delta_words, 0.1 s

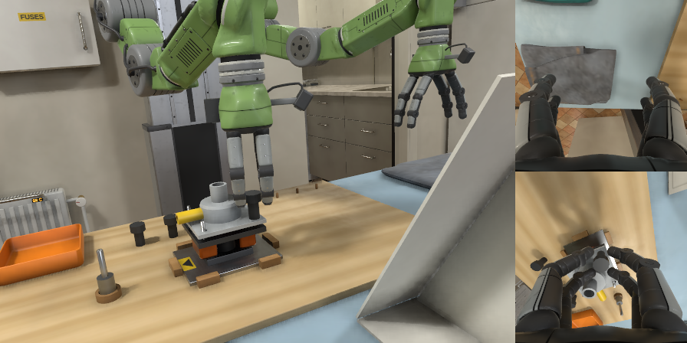R -21 162 517, 0 100 0, 5 0 -100, 18, tips 19 -17 147, 18 17 147, -18 17 147, -18 -17 146. L 366 127 836, 0 100 0, -91 0 -41, 126, tips 18 74 147, 18 -74 147, -18 -74 147, -18 74 147. Base. Camera 280, -2 25 97, 100 9 0

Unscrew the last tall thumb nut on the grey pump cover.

R left 1 down 3 tipaway 0 close 10t500506500i500494500m500494500r500503501 L right 0 tipaway 0 B500500500
